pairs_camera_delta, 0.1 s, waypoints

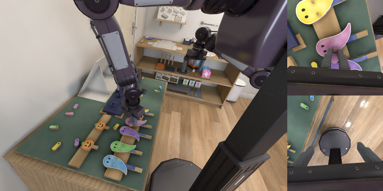R 297 -162 895, -11 82 57, 94 -10 33, 110. L -52 132 743, -1 74 67, 77 44 -47, 15. Base. Camera 1383, 11 -81 -57

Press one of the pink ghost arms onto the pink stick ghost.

R: position x=+0 y=+1 z=+0 rotation rx=+0.0 ry=+0.0 rz=+0.1 | L: position x=+0 y=+2 z=+2 rotation rx=-0.4 ry=-0.2 rz=-0.6 grip=-15 | base forward=+0 left=+0 turn_left=+0.0
